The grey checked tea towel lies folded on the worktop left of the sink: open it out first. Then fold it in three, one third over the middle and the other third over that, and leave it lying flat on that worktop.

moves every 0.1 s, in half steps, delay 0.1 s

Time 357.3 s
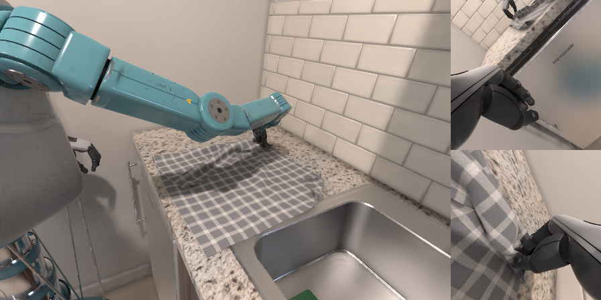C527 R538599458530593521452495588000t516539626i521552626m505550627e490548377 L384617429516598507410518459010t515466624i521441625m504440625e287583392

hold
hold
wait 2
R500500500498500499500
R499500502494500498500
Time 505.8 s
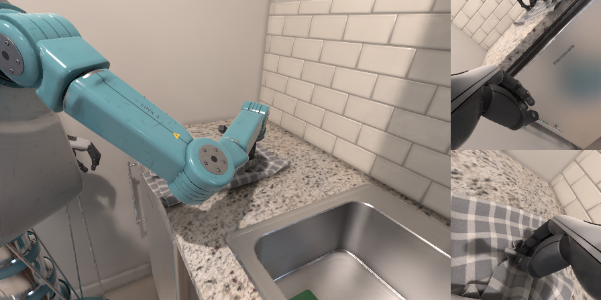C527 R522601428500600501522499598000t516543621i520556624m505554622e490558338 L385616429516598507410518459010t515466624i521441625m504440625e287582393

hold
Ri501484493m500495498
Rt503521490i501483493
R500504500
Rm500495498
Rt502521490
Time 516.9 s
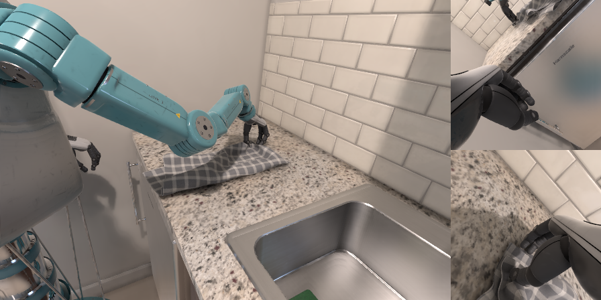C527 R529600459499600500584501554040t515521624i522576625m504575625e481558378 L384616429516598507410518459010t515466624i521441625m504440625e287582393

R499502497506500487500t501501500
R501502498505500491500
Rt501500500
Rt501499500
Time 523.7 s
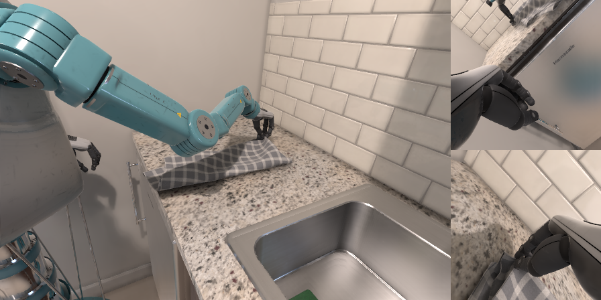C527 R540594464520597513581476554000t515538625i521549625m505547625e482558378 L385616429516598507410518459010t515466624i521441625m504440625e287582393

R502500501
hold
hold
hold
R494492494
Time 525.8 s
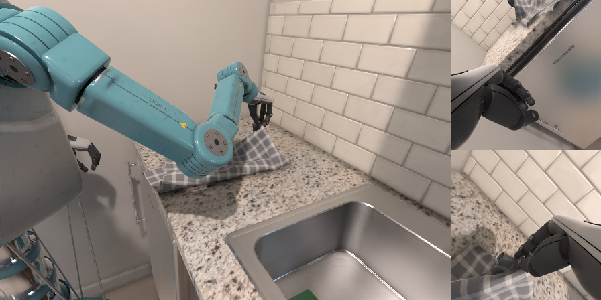C527 R532574444517598513580479556000t515538625i521549625m505547625e490558356 L385616429516598507410518459010t515466624i521441625m504440625e287582393

hold
hold
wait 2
R501508511501500498500
R503518522502502494500
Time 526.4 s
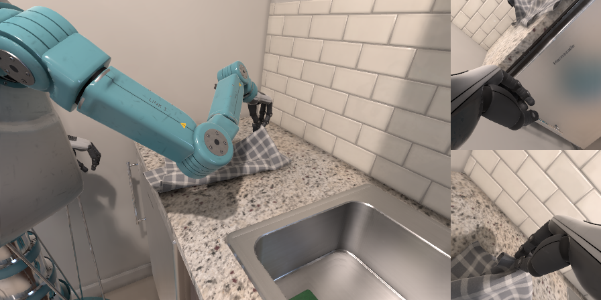C527 R532574444517598513580479556000t515538625i521549625m505547625e490558356 L385616429516598507410518459010t515466624i521441625m504440625e287582393

R502524530505502491500
R501528534508502490500
R503528535508502490500
R501530534506502489500
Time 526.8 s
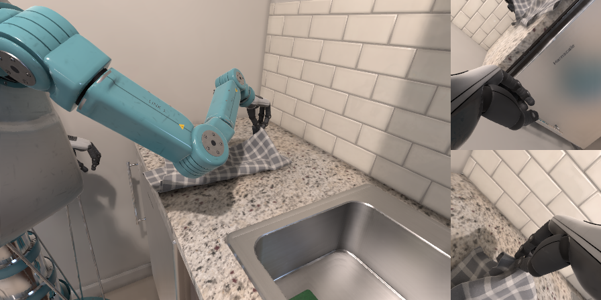C527 R532579450522596515579473555000t515538625i521549625m505547625e487560360 L385616429516598507410518459010t515466624i521441625m504440625e287582393

R502528530505504491500
R502528526504504493500
R501526522504502495500
R499528516
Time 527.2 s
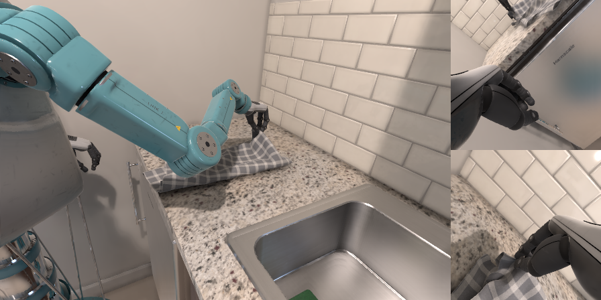C527 R533585456528594518579466552000t515538625i521548625m505547625e483563365 L385616429516598507410518459010t515466624i521441625m504440625e287582393

R496528513
R495528509500502500500
R490526505499502504500
R485522499496500507500
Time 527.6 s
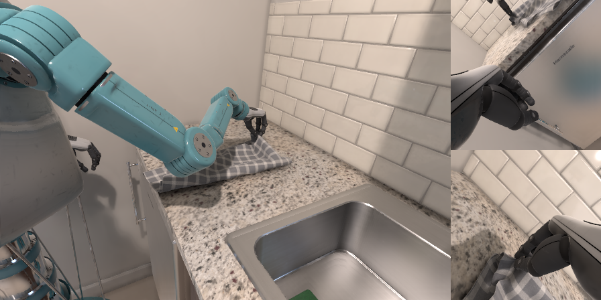C527 R533591459529594518579465551000t515538625i521548625m505547625e481565367 L385616429516598507410518459010t515466624i521441625m504440625e287582393

R485520495493500508500
R484518492492500510500
R482516492492500512500
R480514491491500514500
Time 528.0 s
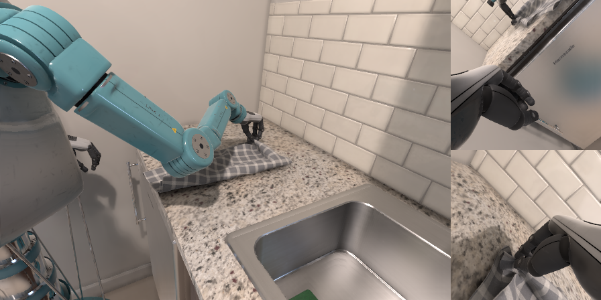C527 R529595458524596514581472552000t515538625i521549625m505547625e480565368 L385616429516598507410518459010t515466624i521441625m504440625e287582393

R480512491491500514500
R482510492493500515500
R489506494495500509500
hold
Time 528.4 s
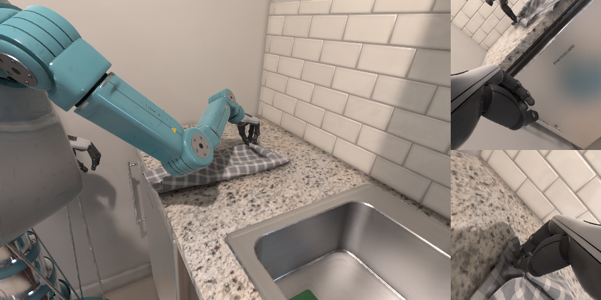C527 R525598456514599509583483553000t515538625i521549625m505547625e479565368 L385616429516598507410518459010t515466624i521441625m504440625e287582393

hold
hold
R500502500499500504500
R500504500495500509500
R502508501494502513500
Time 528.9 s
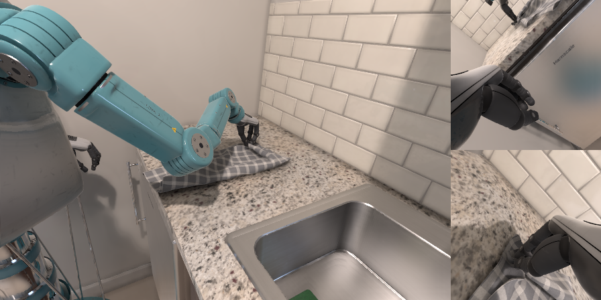C527 R524598456512599507583486553000t515538625i521549625m505547625e480565369 L385616429516598507410518459010t515466624i521441625m504440625e287582393

R502512501494502513500
R500512500495500509500
hold
hold
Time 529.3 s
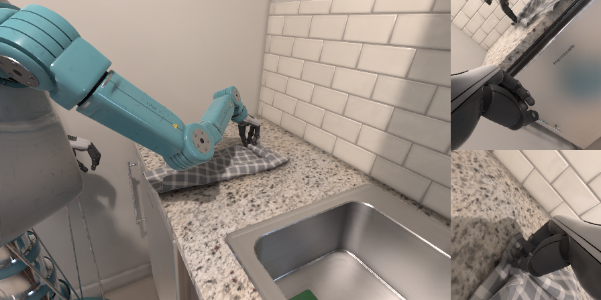C527 R524600456504600503584495553000t515538625i521549625m505547625e480563372 L385616429516598507410518459010t515466624i521441625m504440625e287582393

hold
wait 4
R502508501497500501500t503527488i498484493m500493495
R505508504496500505500t501510495i499500499m499506499
R507508504496500505500t500490499i500515501m499520500
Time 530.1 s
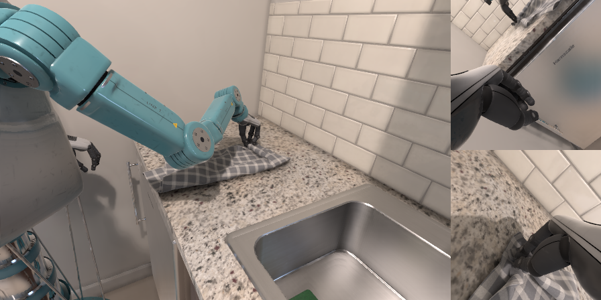C527 R524600456504600503584495553000t515538625i521549625m505547625e480563372 L385616429516598507410518459010t515466624i521441625m504440625e287582393

R508506503497500503500t501482500i501523500m500524500
R507504504499500502500t501480501i500523499
R509502505499500502500t500487501i500522498m500511500
R509500505499500502500t500495500i500514497m500504500
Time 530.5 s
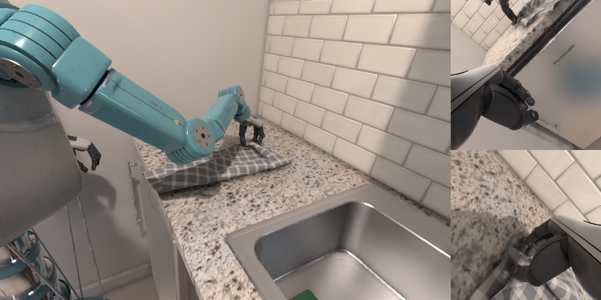C527 R526600457501600501585499553034t515522624i521571625m504571625e480562375 L385616429516598507410518459010t515466624i521441625m504440625e287582393

R507500504499500502500t500498500i500508498
R507502504499500502500t500501500i500498501
R509504505t500503500i500500502
R508508507t501509499i500496502m500499500
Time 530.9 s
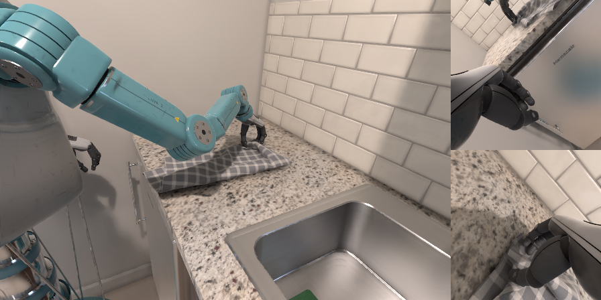C527 R527600458499600500585501553042t515519624i521579624m504572625e480560377 L385616429516598507410518459010t515466624i521441625m504440625e287582393

R507510504497500501500t501515497i500494500m500497499
R507508504t501518496i500491499m500496499
R507510504t501511498m500497500
R506510502t500502500i500497500m500499501
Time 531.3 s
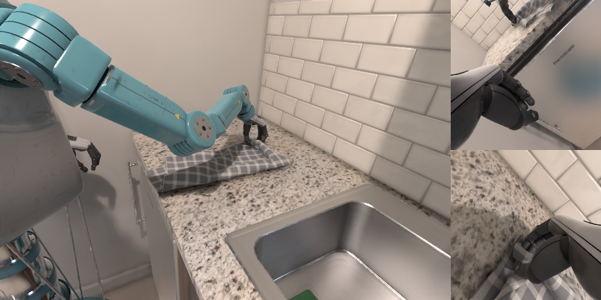C527 R529601459499600499585501553021t516535621i521572624m504568623e480559379 L385616429516598507410518459010t515466624i521441625m504440625e287582393

Rt499497502m500500501
Rt499495502i500501501
hold
Rt500497501m500500501
Rt500497501i500502501
hold
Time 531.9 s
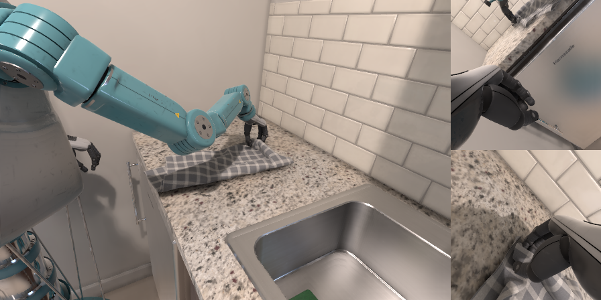C527 R530601459499600500585501553022t515532624i521571625m504566624e480558380 L385616429516598507410518459010t515466624i521441625m504440625e287582393

R501508498
R506508502
R513510506
R518508510499498502500m500501501
R520508511
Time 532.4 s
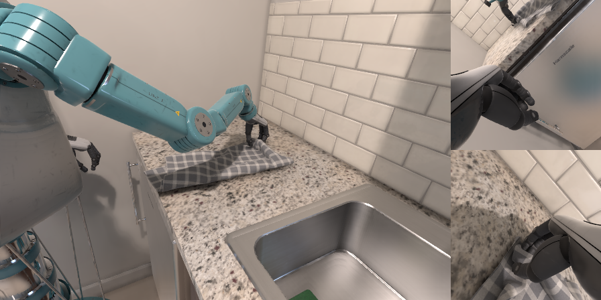C527 R531601460499600500584501554023t515530624i520570625m504565624e480557381 L384616429516598507410518459010t515466624i521441625m504440625e287582393

R520508511
R518508508
R518508508498498499500
R518508510
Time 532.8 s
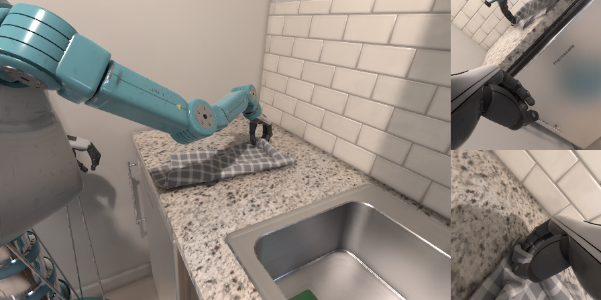C527 R535601463498600499584502554023t516530624i520570625m504565624e481553385 L384616429516598507410518459010t515466624i521441625m504440625e287582393

R518510510
R516508510
hold
hold
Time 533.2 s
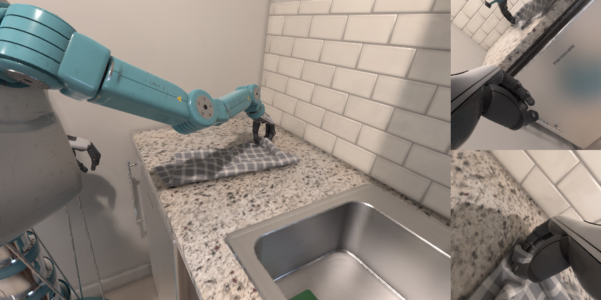C527 R538601465499600499584502555023t516530624i520570625m504565624e481549389 L384616429516598507410518459010t515466624i521441625m504440625e287582393

R503508499
hold
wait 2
Rt500499500m500502501
R497508495500500500500t499492501i501508501m500508501
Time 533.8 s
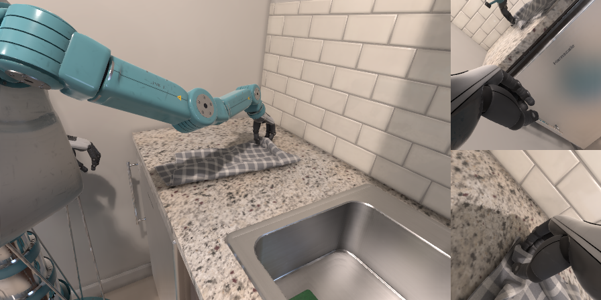C527 R538601465499600499584501555023t516530624i520570625m504565624e481548390 L385616429516598507410518459010t515466624i521441625m504440625e287582393

R496508494501500498500t499481501i501516501m500517502
R496508494t500475500i501519500m500519501
R496510494t500477499i500517500m500519500
R496510494t501482498i500512499m500519499
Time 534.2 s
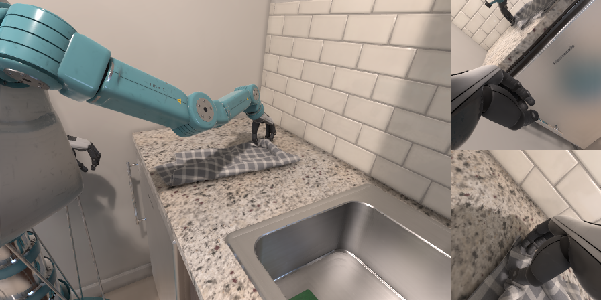C527 R537600465500600500583500555049t515516625i521583626m504576625e481550388 L385616429516598507410518459010t515466624i521441625m504440625e287582393

R496508494t500488499i500504500m500518500
R496508494t500492499i500499500m500515500
R494506494
R494508494t500501500m500502500
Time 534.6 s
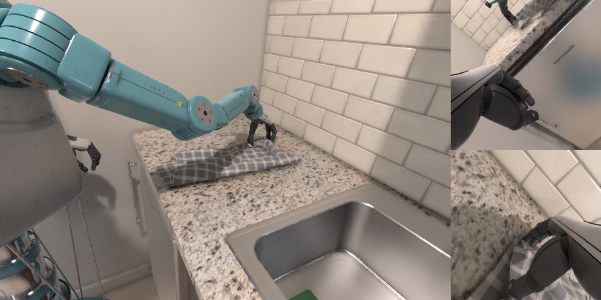C527 R536601464500600500584500555081t515498624i521593625m504595624e481552386 L385616429516598507410518459010t515466624i521441625m504440625e287582393

R494508494t500510501i500494501m500494501
R494508494t501518501i500490501m500490501
R494510494t501521501i500488501m500489501
R494512494t501516500i500491500m500492500
